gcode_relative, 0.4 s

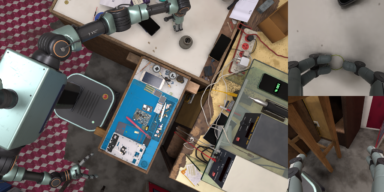R 345 -307 609, 68 54 -50, 56 -82 -14, 126, tips 0 -75 146, 12 74 147, -12 74 147. L 438 708 754, 0 0 -100, -68 73 0, 20, tips 0 21 129, 12 -16 130, -12 -16 130. Camera 484 167 1912, -3 6 -100, 91 42 0

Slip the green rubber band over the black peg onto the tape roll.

T1 G91 G1 X0.0 Y0.1 Z0.0
T2 G91 G1 X-0.5 Y-0.2 Z13.4 A0.0 B0.0 C0.0 S13.9
T2 M100 (thumb) 0.0 -1.1 -0.6
T2 M100 (index) 0.0 1.3 -0.6
T2 M100 (middle) 0.0 1.3 -0.6
